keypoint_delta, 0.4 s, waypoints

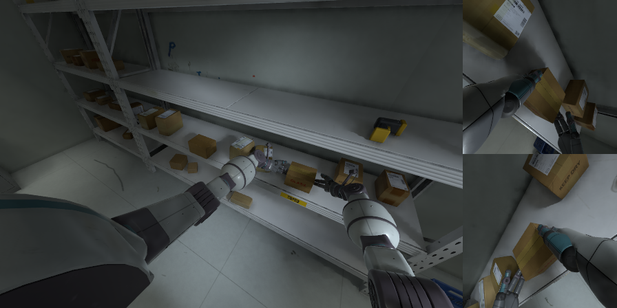R 443 707 653, -78 17 60, 51 73 45, 32, tips 72 128 92, 37 176 121, 18 184 131. L 363 700 695, 90 13 -41, -18 -75 -64, 31, tips 73 -128 92, 35 -173 124, 15 -186 129. Base. Head 34 39. Camera 1508, 0 63 78, 100 0 0

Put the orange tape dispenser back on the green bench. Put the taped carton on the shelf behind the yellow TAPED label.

R528492488497480489476467484t500500500i500501499m483476519 L481501523490484491494467470t500500500i502496496m490529522 B500500500
